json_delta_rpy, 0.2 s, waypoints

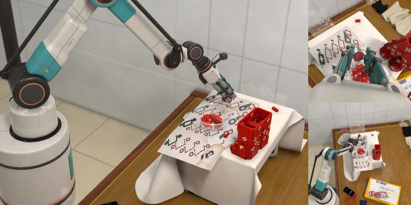R 802 72 404, 61 -10 -79, -14 -99 2, 37. Camera 121 -1487 1449, 19 82 -55, 97 -24 -1

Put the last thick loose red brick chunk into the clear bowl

{"arm": {"position": {"x": -49.2, "y": -10.2, "z": 2.6}, "rotation": {"roll": 0.0, "pitch": 0.7, "yaw": 0.5}, "grip": 0.22}}
